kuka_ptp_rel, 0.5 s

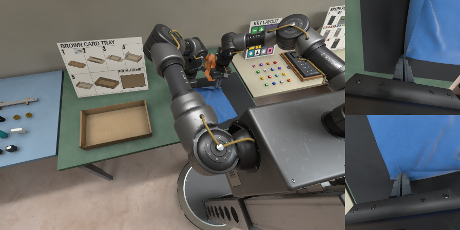R joints 94 -5 -129 67 -58 30 -17, 541 -49 834, -20 -1 -98, -3 100 -1, 2. L joints 96 11 -125 85 -58 13 76, 539 139 835, -8 0 -100, -100 -2 8, 2. Torso joints 736. Base. Camera -11 393 1606, 46 -15 -88, -22 -97 4

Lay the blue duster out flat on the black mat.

R: PTP_REL {A1 -0.96, A2 -0.49, A3 0.11, A4 -2.19, A5 -0.76, A6 0.29, A7 -1.49}
L: PTP_REL {A1 -0.54, A2 -0.40, A3 -0.32, A4 -1.37, A5 0.27, A6 0.32, A7 -0.73}
L: GRIP(0.4)
